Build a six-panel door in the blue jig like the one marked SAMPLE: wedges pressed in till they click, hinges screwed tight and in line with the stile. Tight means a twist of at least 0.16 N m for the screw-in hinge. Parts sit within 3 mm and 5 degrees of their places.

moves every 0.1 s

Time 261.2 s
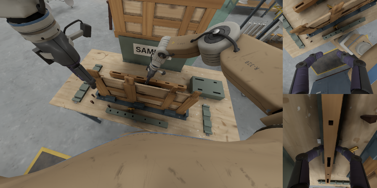C561 R512641361475597507476501403026t500478646i500521647e559543315 L458561297503600500580498441036t500527646i500474646e408481268

Rt500511496i500485494
Rt500520491i500472486
Rt500527487i500464480
R502496496
R502485495t500527487i500464480
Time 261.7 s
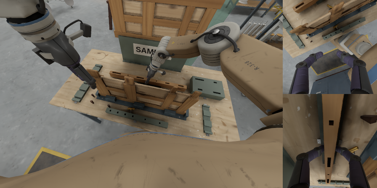C561 R512641361476597507476501403021t500480645i500518645e559543315 L458561297503600500580498441036t500527646i500474646e408481268

R501470495
R500457491e507478502
R498447487i500463480
R497444479
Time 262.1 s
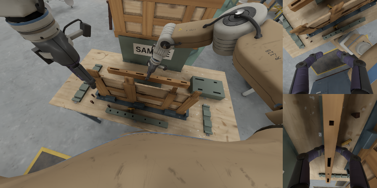C561 R511626358475597508476502403021t500481645i500519645e565532316 L458561297503600500580498440036t500527646i500474646e408481267

R495445474
R495447469
R494447467
R494448466
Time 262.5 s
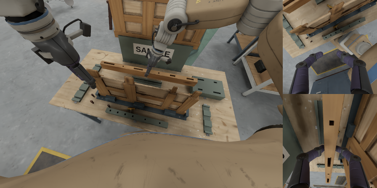C561 R509604348475597508476502403021t500481645i500519646e572517314 L458561297503600500580498440036t500527646i500474646e408481267

R494448466
R494449466
R493448466e497470489
R492453466498500500500e495473489
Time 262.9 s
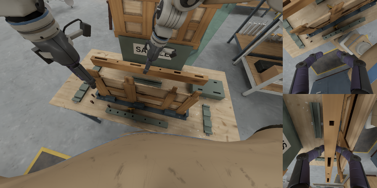C561 R507584335476597508476502403021t500481645i500519646e575505310 L458561297503600500580498441036t500527646i500474646e408481268

R490459465e493477489
R489471466e491485492
R489483469e490492496
R490494474e490499500
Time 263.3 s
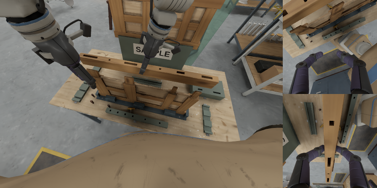C561 R503571322475597507476501403021t500481645i500519646e574496306 L458561297503600500580498441036t500527646i500474646e408481268

R492502480e491504502
R496504488e494505503
R499501494e497504502
Re498503502
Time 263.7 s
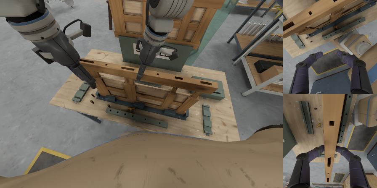C561 R500573317476597506476500403021t500481645i500519646e572497306 L458561297503600500580498440036t500527646i500474646e408481268

hold
R501499498
R502503497500500501500
R502506497501500502500
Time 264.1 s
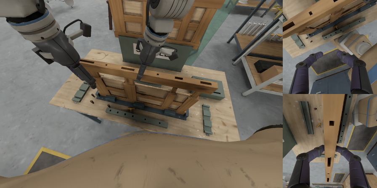C561 R501573317475597506476500403021t500481645i500519646e572497307 L458561297503600500580498441036t500527646i500474646e408481268

R502505497501500502500
hold
hold
R500498498
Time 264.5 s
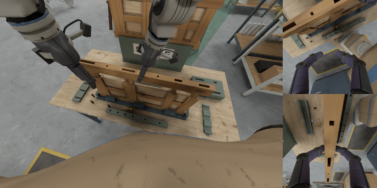C561 R501575317473596507476500403021t500481645i500519646e573498307 L458561297503600500580498441036t500527646i500474646e408481268

hold
R500499499
R500500499
R500502498
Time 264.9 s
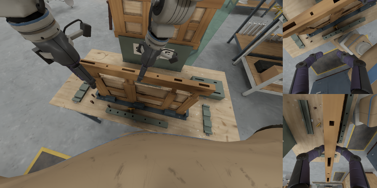C561 R501575318473596507476500403021t500481645i500519646e573499308 L458561297503600500580498441036t500527646i500474646e408481268

R501504498
R501505498500499500500
R501504498
R500504498500500500500
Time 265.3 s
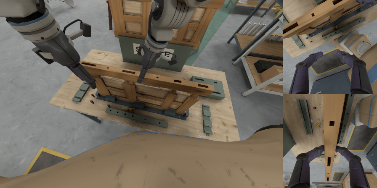C561 R501578318473596506477500403021t500481645i500519646e573500308 L458561297503600500580498440036t500527646i500474646e408481268

R500504498
R501505498
R501504498
R500504498
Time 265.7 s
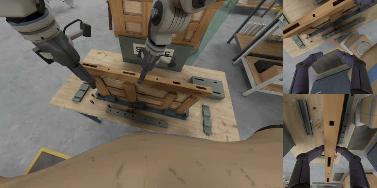C561 R501580318474596506477500403021t500481645i500519646e573502309 L458561297503600500580498441036t500527646i500474646e408481268

R500504498
R500505497
R501504497
R500504498
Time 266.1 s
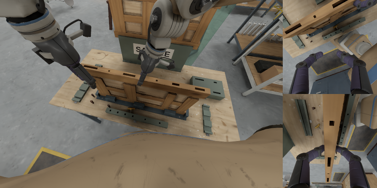C561 R501583317474596506477500403021t500481645i500519646e573503310 L458561297503600500580498441036t500527646i500474646e408481268

R500504498
R500505498
R501505498
R500504498
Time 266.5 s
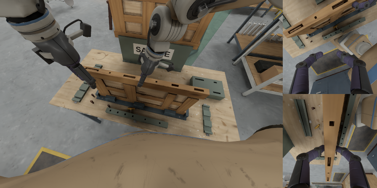C561 R501585318474596506477500403021t500481645i500519646e572505310 L458561297503600500580498441036t500527646i500474646e408481268

R500504498
R500503498
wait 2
Rt500521491i500469485
Rt500508497i500487496
Rt500499500i500501500
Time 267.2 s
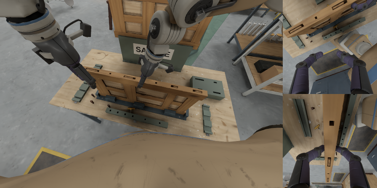C561 R501587318473596506477500403023t500480645i500519646e572506311 L458561297503600500580498441036t500527646i500474646e408481268

R501498498t500497500i500503500
R502496498t500496500i500505500
R503491497t500490500i500510500
R506480496
